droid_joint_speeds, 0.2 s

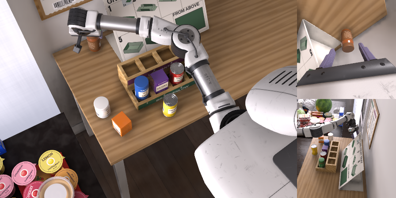R joints 17 103 -97 64 -100 87 -96, 934 115 952, 34 -25 -91, 60 80 0, 73. Torso joints 586. Base. Camera 71 437 2067, 39 -27 -88, -57 -82 0

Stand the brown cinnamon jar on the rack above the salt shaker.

[-0.01, -0.03, -0.03, -0.05, -0.05, -0.10, -0.15, 0.33, 0.000, 0.000, 0.000, 0.00]
